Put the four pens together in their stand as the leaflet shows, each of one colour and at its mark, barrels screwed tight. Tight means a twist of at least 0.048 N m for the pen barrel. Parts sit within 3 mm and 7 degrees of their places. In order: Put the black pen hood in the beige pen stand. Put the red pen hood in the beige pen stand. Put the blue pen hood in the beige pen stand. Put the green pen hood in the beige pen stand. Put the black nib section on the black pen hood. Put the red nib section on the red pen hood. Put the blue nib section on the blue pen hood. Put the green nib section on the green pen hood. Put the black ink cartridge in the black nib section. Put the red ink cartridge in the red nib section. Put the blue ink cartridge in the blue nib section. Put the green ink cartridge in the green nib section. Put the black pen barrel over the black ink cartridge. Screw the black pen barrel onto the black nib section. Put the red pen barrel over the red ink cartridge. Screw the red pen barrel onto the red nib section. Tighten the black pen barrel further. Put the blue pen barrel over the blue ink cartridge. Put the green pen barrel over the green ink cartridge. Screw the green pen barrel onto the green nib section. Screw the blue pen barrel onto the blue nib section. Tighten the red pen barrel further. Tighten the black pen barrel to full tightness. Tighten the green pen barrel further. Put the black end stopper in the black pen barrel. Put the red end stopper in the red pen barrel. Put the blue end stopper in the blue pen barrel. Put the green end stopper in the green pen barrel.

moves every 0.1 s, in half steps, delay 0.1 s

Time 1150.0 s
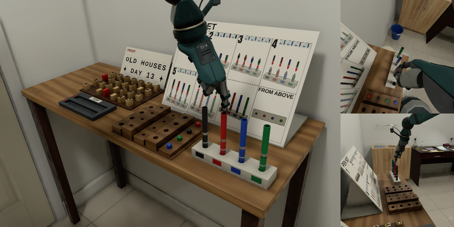C529 R516566399487583554552552433000t533578595i529610622m505540564e421480379

R487502469477398498500
R492502466477400498500
R499502465477400498500
R505500464477398498500
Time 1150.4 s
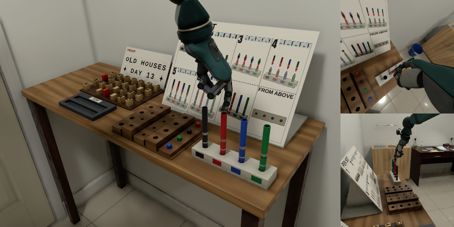C529 R513567391461590519587543478000t533578595i529610622m505540564e422481377

R512498465477396498500
R517496467477396498500
R524494471478396500500
R527494473478394500500
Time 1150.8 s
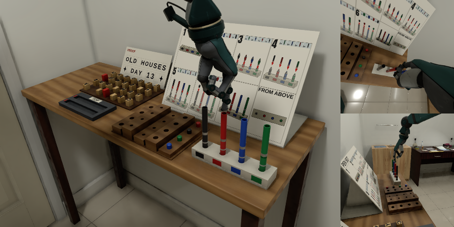C529 R516566382465590474583543537000t533578595i529610622m505540564e426484376

R531494482478394500500
R533494491477394498500
R537492498477392498500
R538492504477390498500
